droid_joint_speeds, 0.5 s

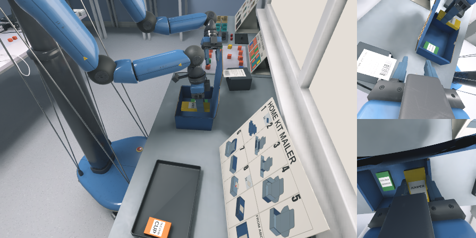R joints -24 15 82 -3 -89 20, 520 -33 106, 14 0 -99, 6 -100 0, 48. L joints 24 18 74 45 -99 -88, 546 256 157, 17 -68 -71, -94 -33 9, 45. Torso joints 755. Base. Camera 584 -740 675, -17 72 -67, 98 19 -4

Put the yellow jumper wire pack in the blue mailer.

[-0.06, 0.06, -0.11, -0.01, 0.04, 0.06, 0.58, 0.00, 0.00, -0.01, 0.00, 0.00, 0.00, 0.52, 0.000, 0.000, 0.000, 0.000]
